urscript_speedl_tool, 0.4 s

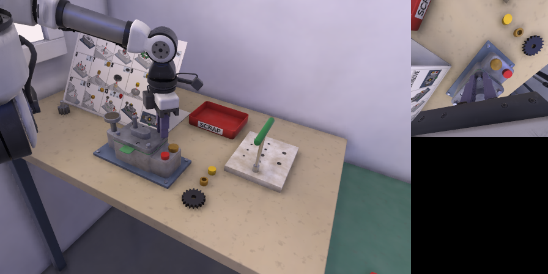R -82 418 606, -1 100 -1, 42 0 -91, 16. Base. Camera 517, 4 58 81, 100 -7 0

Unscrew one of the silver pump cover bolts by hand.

speedl(in_tool([-0.001, -0.001, 0.000, 0.02, 0.00, 1.16]), a=5)
rq_move(218)
set_base([0.000, 0.000, 0.000])
